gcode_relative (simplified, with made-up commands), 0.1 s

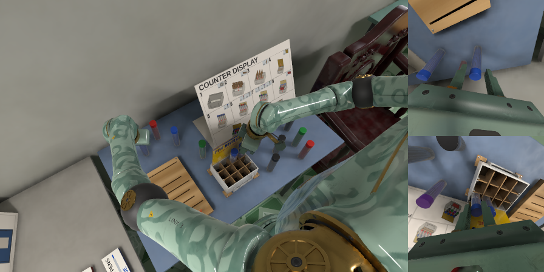R 373 -13 118, 15 10 -98, -55 83 0, 24. L 605 280 108, 28 -19 -94, 55 83 0, 42. Base. Camera 103 323 893, 43 -27 -86, -56 -83 -2

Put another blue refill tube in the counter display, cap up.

T1 G91 G1 X0.2 Y0.4 Z-0.3 A0.0 B0.0 C0.0 S0.0
T2 G91 G1 X0.6 Y0.3 Z-0.7 A0.0 B0.0 C0.0 S1.7
